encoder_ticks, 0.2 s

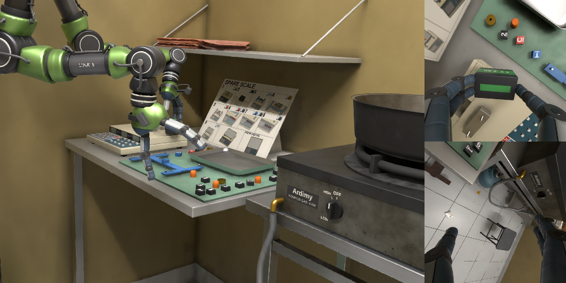R joints 35 -22 118 0 -100 0, 336 -398 147, 48 -34 -81, 66 -47 58, 126, tips 0 -75 146, 12 74 147, -12 74 147. L joints 8 18 72 24 -112 41, 560 250 121, 16 4 -99, -68 -72 -14, 64, tips 0 41 145, 12 -40 146, -12 -40 146. Torso joints 843. Base. Camera -22 -1377 423, 41 89 -21, 91 -41 5
2446,1793,3391,2050,912,2050,126,0,-75,146,12,74,147,-12,74,147,2142,2255,2862,2325,778,2517,64,0,41,145,12,-40,146,-12,-40,146,843,0,0,2048

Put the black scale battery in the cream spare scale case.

2446,1793,3391,2050,913,2051,126,0,-75,146,12,74,147,-12,74,147,2235,2247,2896,2416,824,2723,49,0,22,142,12,-25,145,-12,-25,144,844,0,0,2048
